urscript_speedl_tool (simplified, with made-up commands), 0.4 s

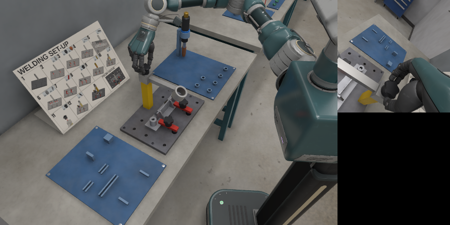R -85 627 774, 0 100 1, -51 0 -86, 37, tips 15 20 124, 23 72 125, 6 72 125, -10 40 66, -21 39 59. Base. Camera 860, 0 76 65, 100 -1 0

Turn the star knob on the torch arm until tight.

speedl(in_tool([-0.003, -0.002, -0.002, -0.01, 0.00, -1.91]), a=5)
rq_move(162)
set_thumb([0.000, 0.000, 0.000])
set_index([0.000, -0.003, 0.000])
set_middle([0.000, 0.000, 0.000])
set_ring([0.000, 0.000, 0.000])
set_little([0.000, 0.000, 0.000])
set_base([-0.001, 0.001, 0.005])
